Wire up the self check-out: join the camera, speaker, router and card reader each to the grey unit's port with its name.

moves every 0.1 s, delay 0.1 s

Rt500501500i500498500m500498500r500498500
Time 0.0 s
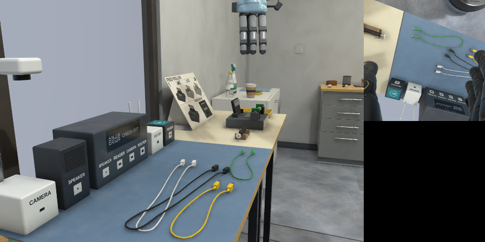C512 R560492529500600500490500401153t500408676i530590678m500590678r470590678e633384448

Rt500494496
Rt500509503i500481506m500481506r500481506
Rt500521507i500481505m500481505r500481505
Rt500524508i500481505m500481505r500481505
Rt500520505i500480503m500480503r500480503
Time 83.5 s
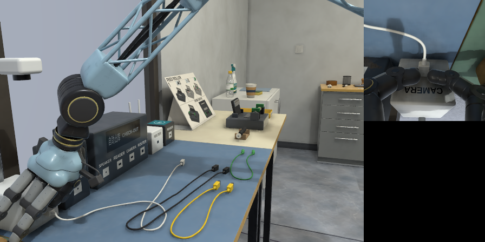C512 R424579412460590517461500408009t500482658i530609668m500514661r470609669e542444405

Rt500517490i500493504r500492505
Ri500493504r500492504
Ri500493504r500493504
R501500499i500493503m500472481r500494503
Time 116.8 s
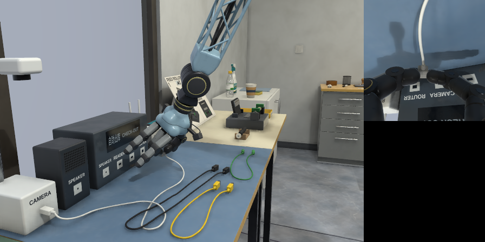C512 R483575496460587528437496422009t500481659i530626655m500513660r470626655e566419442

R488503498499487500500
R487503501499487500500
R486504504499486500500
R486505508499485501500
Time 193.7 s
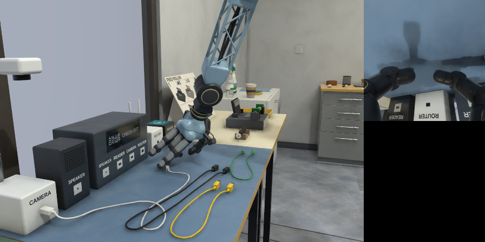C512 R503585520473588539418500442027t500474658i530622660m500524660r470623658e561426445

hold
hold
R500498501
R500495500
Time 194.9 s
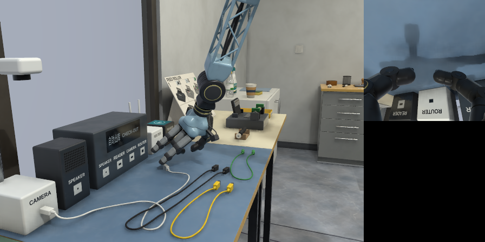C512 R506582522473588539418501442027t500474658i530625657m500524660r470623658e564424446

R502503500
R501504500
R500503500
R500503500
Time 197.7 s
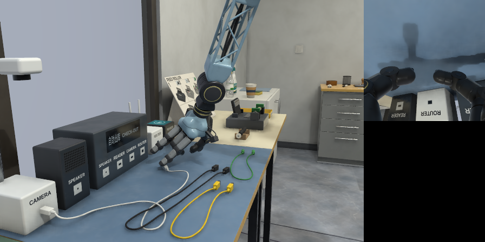C512 R504583521473588538418499442027t500474658i530621660m500524660r470623658e563425447

R500499500i500504495
R501498501i500504495
R502496501i500504494
R502496501i500505493
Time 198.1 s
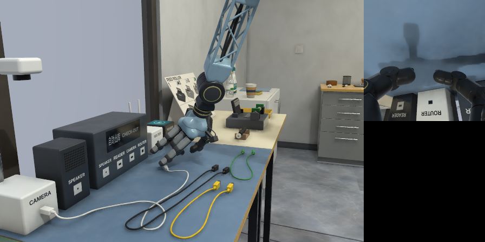C512 R504583521473588538418500443027t500474658i530622659m500524660r470623658e563424446

R504496502i500504495
R505499503i500503497
R507500504
R507501504i500503497
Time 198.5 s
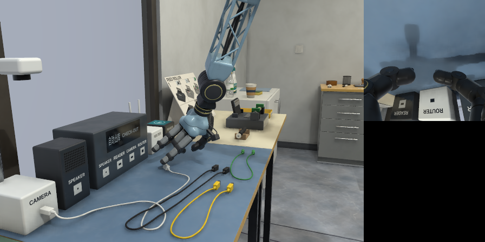C512 R506582522473588539418500443027t500474658i530621660m500524660r470623658e564423446

R506501503
R503503501i500503497
R501504500i500503497
R500504499i500503497
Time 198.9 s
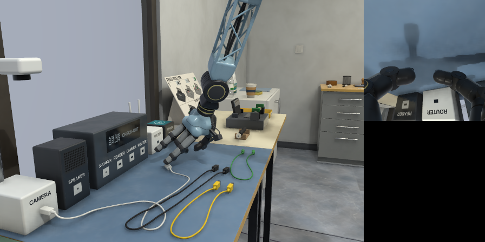C512 R508582523473588539418500443027t500474658i530620661m500524660r470623658e564424447

R500503500i500504496
R500502500i500505495
Ri500506495
Ri500506494
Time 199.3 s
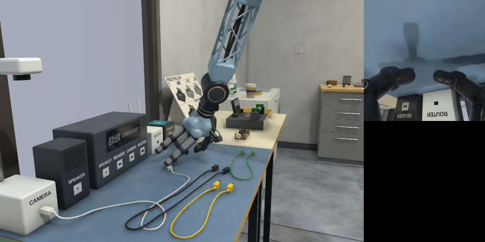C512 R508583523473588539418500443027t500474658i530620661m500524660r470623658e564424447

Ri500506494
Ri500505495
Ri500505494
Ri500506494
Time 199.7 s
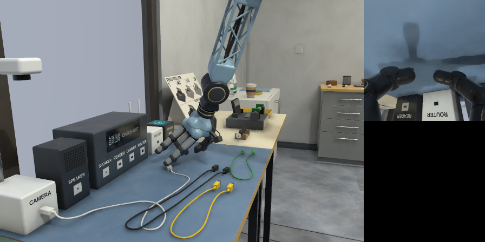C512 R508583523473588539418500443027t500474658i530623659m500524660r470623658e563425447

hold
Ri500505494
Ri500503497
Ri500501499
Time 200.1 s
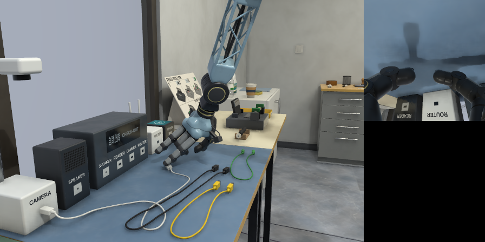C512 R508584523473588539418500443027t500474658i530624658m500524660r470623658e563425447

R499500500
R499500499i500497502
R499500499
R498500499i500498501
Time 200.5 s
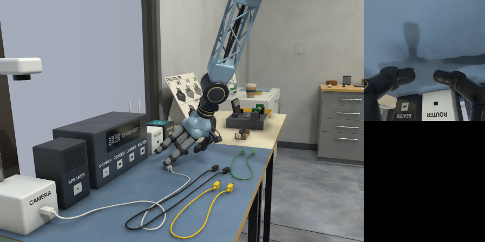C512 R508583523473588539418500443027t500474658i530621661m500524660r470623658e563424447

R498500499i500502498
R497501499i500506495
R498501499i500507494
R497501499i500507494
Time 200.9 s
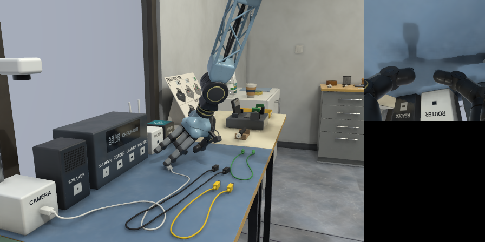C512 R507583522473588538418500443027t500474658i530620661m500524660r470623658e563425447

Ri500505495
R498499500i500502498
hold
Ri500502498
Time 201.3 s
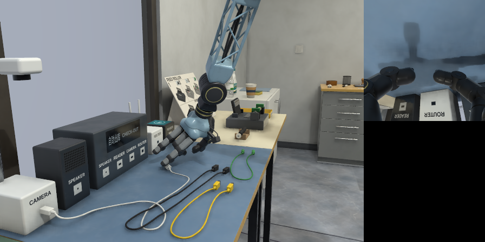C512 R506583522473588539418500443027t500474658i530623658m500524660r470623658e563425446

hold
hold
R500498499
R500496499
R500495500
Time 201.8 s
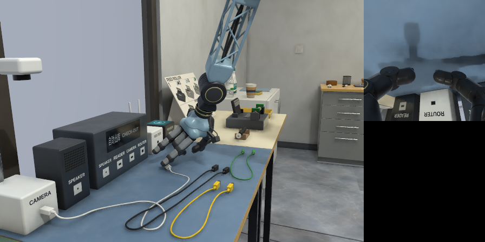C512 R506583522473588539418501443027t500474658i530623659m500524660r470623658e563424446

R500495501
R500495500
R500495500
hold
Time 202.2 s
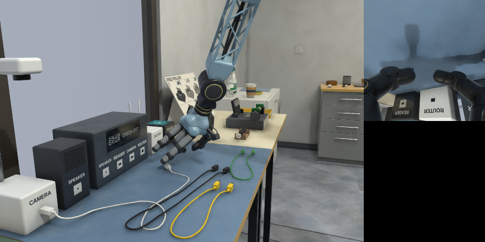C512 R506581522474588539418501443027t500474658i530623659m500524660r470623658e564423446

hold
hold
hold
R499498500t500498500m500502500
R497496499
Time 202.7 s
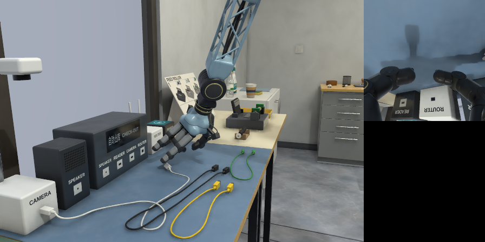C512 R506580522474588539418501443028t500474658i530623659m500524660r470623658e565423446

R495494498
R493495495
R491497489499502501500
R488500480499504502500
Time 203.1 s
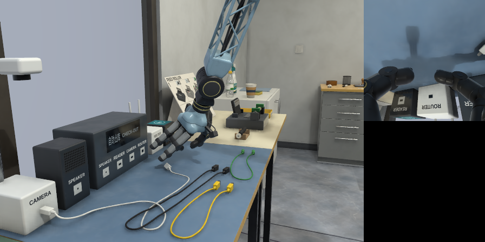C512 R503579520473588539417500444031t500472658i530623659m500526661r470623658e565422445

R485502469499507503500
R483504460498508503500
R483504460498508503500
R484504467499507502500
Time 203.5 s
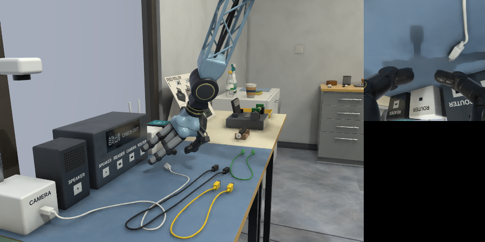C512 R498580508474588539413495451031t500472658i530623659m500526661r470623658e561422435

R483504476499505501500
R483504484
R485503492
R486503494
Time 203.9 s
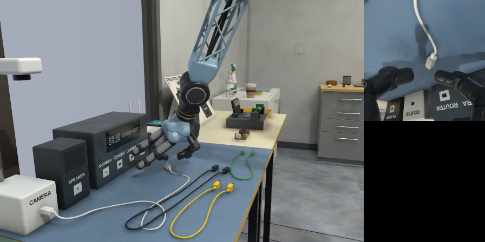C512 R491581499475588539410494457031t500472658i530623659m500526661r470623658e556425425

R488502497
R492502499
hold
R498500500
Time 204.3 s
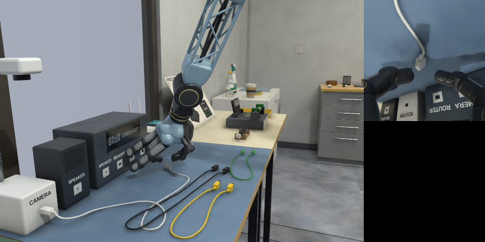C512 R487582498475588539410494457031t500472658i530623659m500526661r470623658e554427425

hold
hold
hold
R501502500
R502503501501500500500
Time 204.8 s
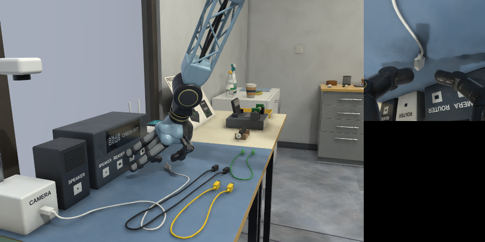C512 R487582498475588539410494456031t500472658i530623659m500526661r470623658e554427425

R502505502501501500500
R502506502501501499500
R502507502500501499500
R501507502500501499500
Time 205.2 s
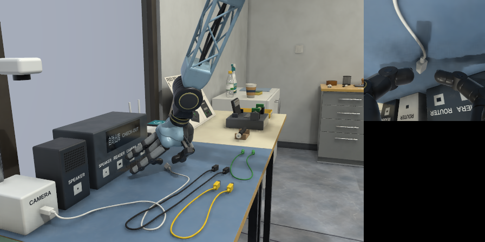C512 R488584499476588541410495457031t500472658i530623659m500526661r470623658e553429424

R501507501
R500507500
R500506500
R500504500
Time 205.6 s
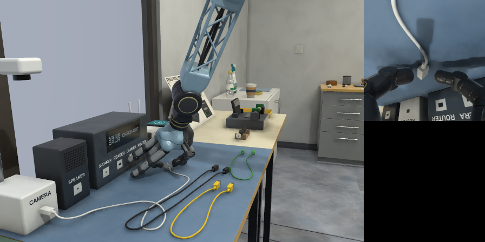C512 R488587499476588541409495458031t500472658i530623659m500526661r470623658e551432424

R501503499
R501502499
hold
hold
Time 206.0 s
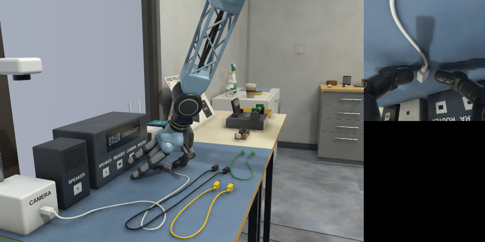C512 R488588499476588541409495458031t500472658i530623659m500526661r470623658e550432423

hold
Rt500505500i500502498m500496500
Rt500506500m500492500
Rm500494500
Rt500504500m500494500
Rm500495500
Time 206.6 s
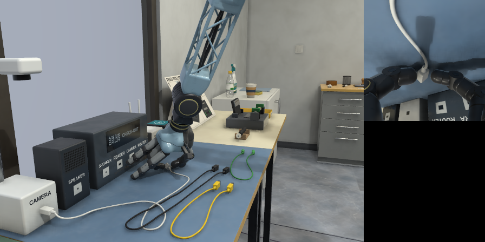C512 R488588499476588541409495458019t500477658i530622659m500520660r470623658e550432424

Rt500503500
Rt500504499
Rt500500499m500498499
Rt500501498i500500499m500495497r500499500
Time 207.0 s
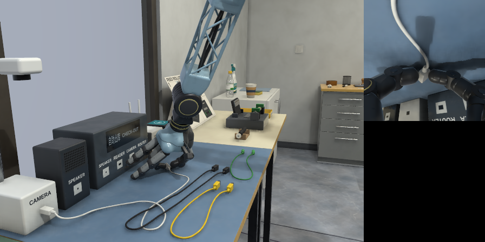C512 R488588499476588541409495458014t500480658i530622659m500516661r470623658e550432424

Rt500501498i500496504m500493496r500495505
Ri500492506r500491507
Rt500504499i500491507m500493497r500492506
Ri500492506m500492496r500492506
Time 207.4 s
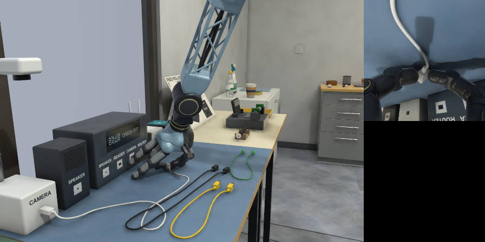C512 R488588498476588540409495458013t500479657i530619662m500515660r470616664e551432424

Ri500492506r500492505
Rt500505498m500491495r500492505
Ri500492506r500494504
Rr500493504
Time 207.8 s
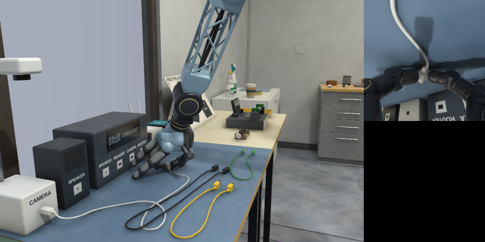C512 R488588498475588540409494458013t500480657i530617663m500515661r470606671e551432424

hold
Rt500504499i500492506r500497501
Rt500503499r500497501
Rr500497501
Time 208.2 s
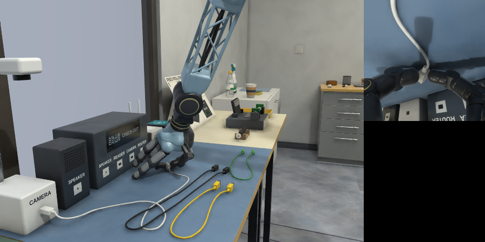C512 R488588498475588540409494458013t500480657i530617664m500515661r470600674e551432424

Ri500491506m500492495r500496502
Rr500496502
Rt500504499i500492505m500490495r500498501
R500501501t500507497i500492506m500486492r500501499
Rt500509496m500483490r500501499
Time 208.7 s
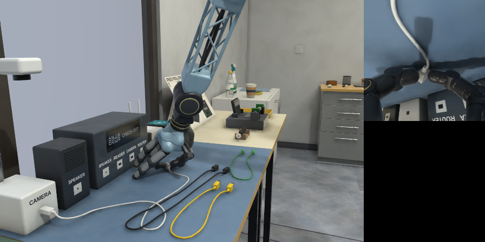C512 R488588498475588540409493458012t500480657i530615665m500515661r470596676e551431425

Rm500482489r500499500
Ri500493505
Rt500508497
hold
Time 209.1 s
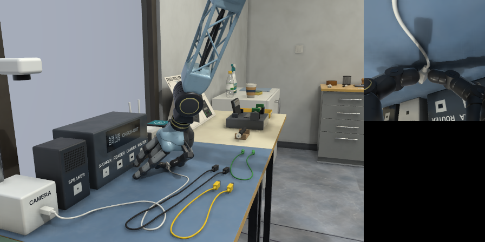C512 R488588498475588540410493458012t500481657i530614666m500515661r470595676e551431425

hold
R501501501
R501500501
R500498500
R500497500
R500495500
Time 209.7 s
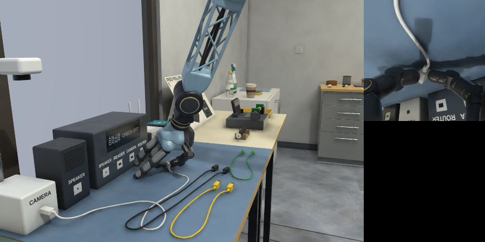C512 R488587499475588540409494458011t500481657i530612668m500515662r470595676e552431425

R500495500
R499494500m500481487r500499501
R499495500t500504499m500485490r500498501
R500496500t500502500i500500499m500489492
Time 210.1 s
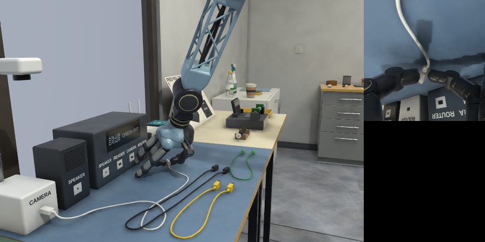C512 R488585499476588541409495458011t500481657i530607671m500515661r470595676e552430424

R500497500
hold
Ri500504497r500501500
hold
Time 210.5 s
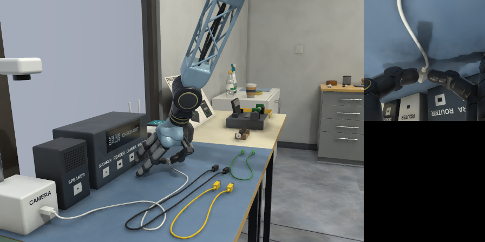C512 R488584499476588541409495458013t500479658i530601674m500515661r470594677e553429424

hold
Rt500504499m500493496
R500500500500498500500
R500500500500495500500
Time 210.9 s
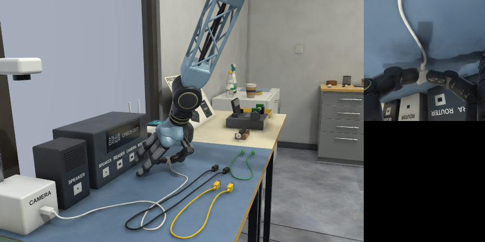C512 R488584499476588541409495458011t500479659i530601674m500513659r470595677e553429424

R500500500499490501500
R500500500498486501500
R500499501497483501500t500505497m500491495
R500500500497481501500t500506497m500490494
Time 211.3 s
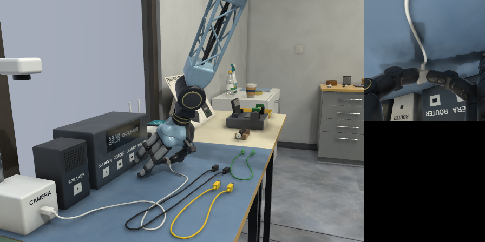C512 R487584499471588537415494447011t500479659i530601674m500513659r470595677e555427430

R500500500497481502500t500508496m500488493
R500500500497483502500t500509496m500486492
R499500501497484501500m500485491
R499500501497485501500
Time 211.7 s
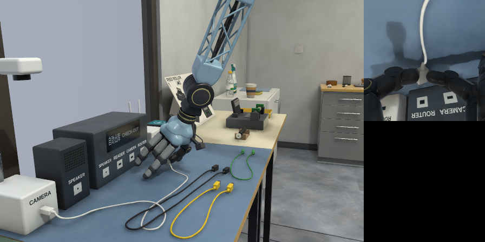C512 R487584498461589524433491426010t500480658i530601674m500513660r470595677e566424451

R499500501497486501500
R500500500497486501500
R499500501497486501500
R499500501497487502500e535514553
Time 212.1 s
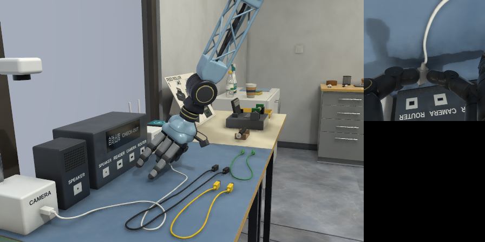C512 R486584498458589515447489416010t500480658i530601674m500513660r470595677e575425466

R499500501497488502500
R500501499497489501500
R500501501498490501500
R500501501498491501500
